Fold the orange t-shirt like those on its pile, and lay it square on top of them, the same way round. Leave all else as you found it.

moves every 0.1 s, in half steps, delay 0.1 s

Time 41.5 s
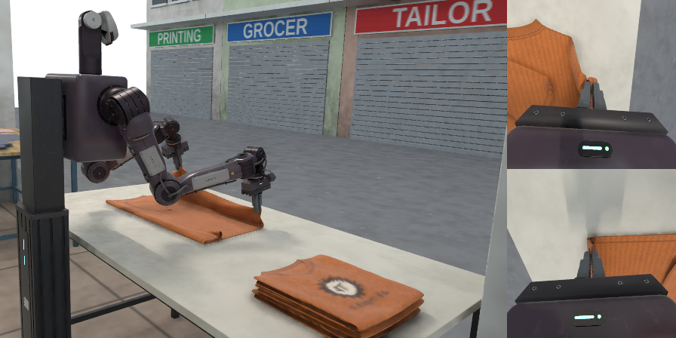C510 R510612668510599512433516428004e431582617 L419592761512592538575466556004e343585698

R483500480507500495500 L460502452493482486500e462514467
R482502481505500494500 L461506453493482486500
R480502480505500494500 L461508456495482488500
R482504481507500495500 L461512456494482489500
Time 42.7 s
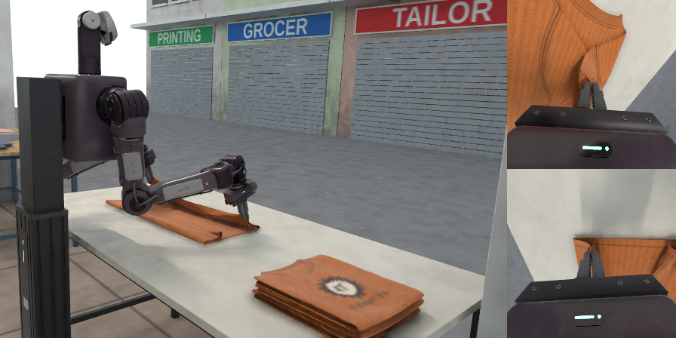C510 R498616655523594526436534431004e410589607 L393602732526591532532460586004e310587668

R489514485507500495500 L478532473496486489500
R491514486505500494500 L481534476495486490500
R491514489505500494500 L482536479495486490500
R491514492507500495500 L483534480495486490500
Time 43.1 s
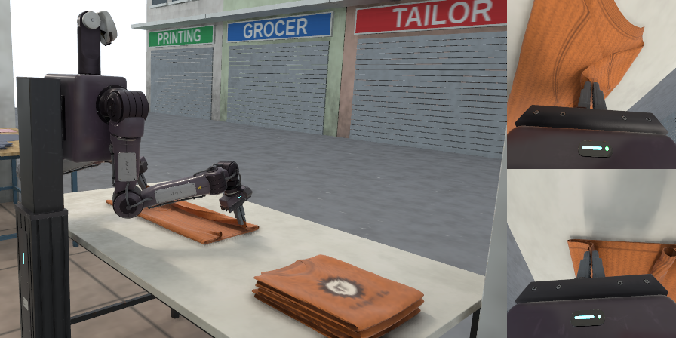C510 R496619653527592530438540433004e405590601 L389609727530590532521461590004e300582658

R492512491507500495500 L485530481498488490500
R494510492504500495500 L486528485497490492500
R494510495504500495500 L486528488497490492500
R494510495505500497500 L489526488498490493500
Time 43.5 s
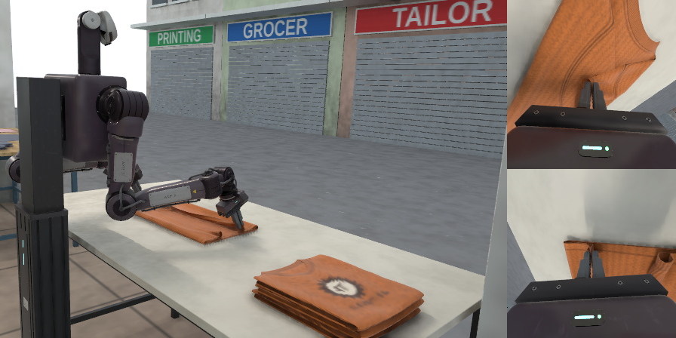C510 R494622651530589533439545434004e402590595 L385617723534589532508463593004e297577649

R495508496505500497500 L491522489497492495500
R497504497503500497500 L494512495498496496500
hold
R498500499
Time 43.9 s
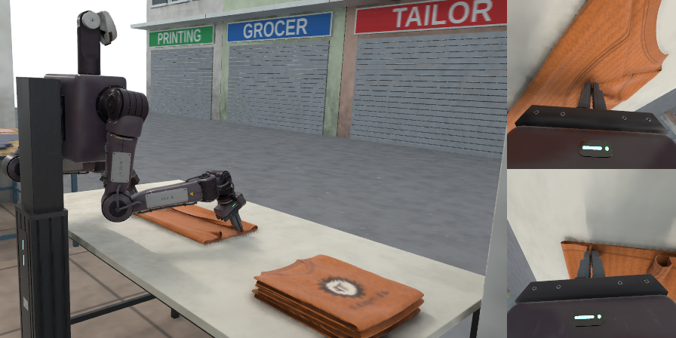C510 R493624650533588536440548436004e400590591 L383622721536588533501465594004e298574641

hold
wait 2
L500500500
R501500498
hold
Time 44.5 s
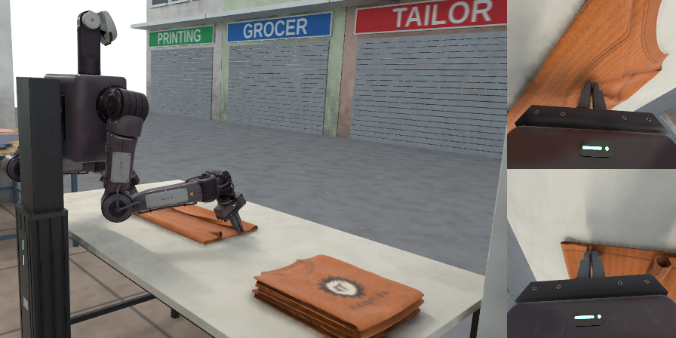C510 R493624650533588536440548436004e400590591 L383622721536588533501465594004e298575642

hold
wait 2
Le496502507
R498498499 Le479500527
Le465500544
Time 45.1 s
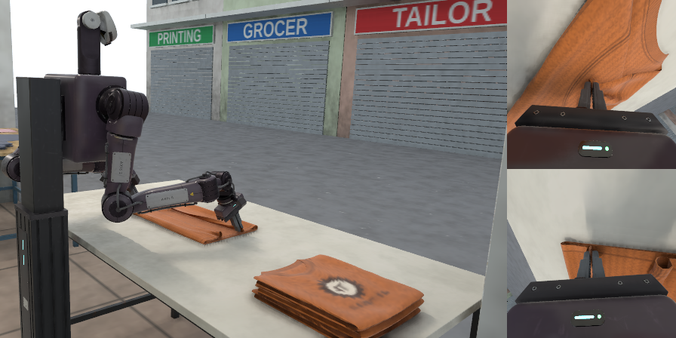C510 R494624650533588536440548436004e400590591 L383622721536588533501465594004e297575642

Le462498549
Le465496552
Le467494553
Le470494556
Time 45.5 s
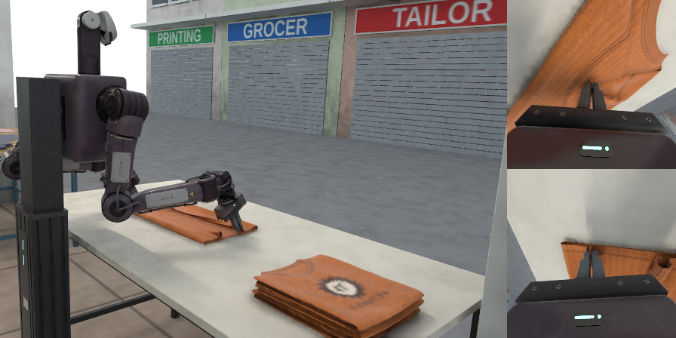C510 R494624650533588536440548436004e400590591 L383622721536588533501464593004e289574653

Le473492556
Le476490558
Le477488563
Le479486564
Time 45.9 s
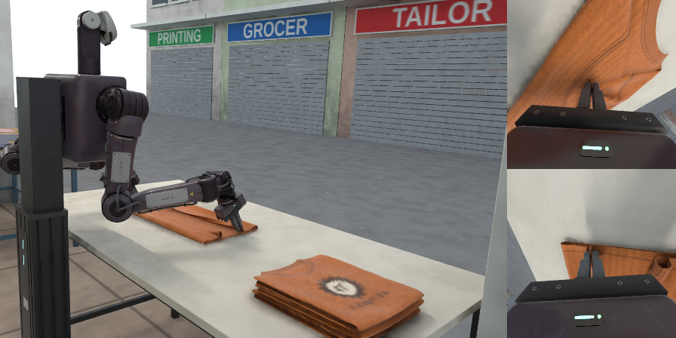C510 R494624650533588536440548436004e400590591 L383622721536588533501464593004e282572667

Le483482565
Le486480568
Le489478570
Le492474570
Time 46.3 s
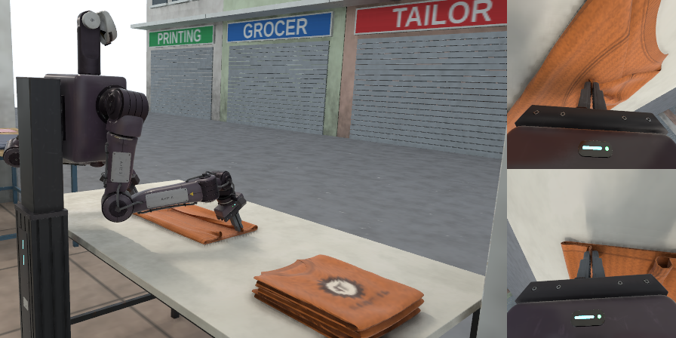C510 R494624650533588536440548436004e400590591 L383622721536588533501465593004e278567682

Le496470571
Le499468571
Le505466571
Le509466569
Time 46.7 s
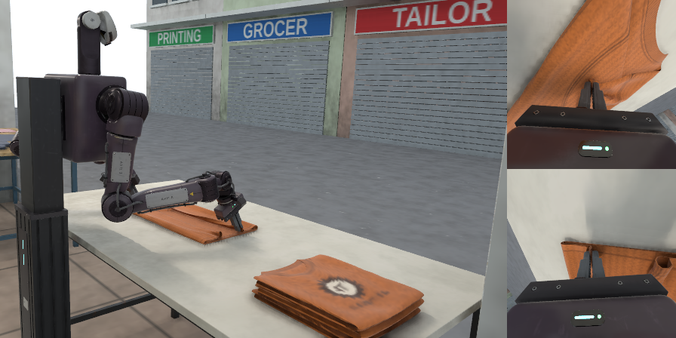C510 R494624650533588536440548436004e400590591 L383622721536587533501464593004e276560698

Le512464566
Le514464560
Le517464554
Le518466550
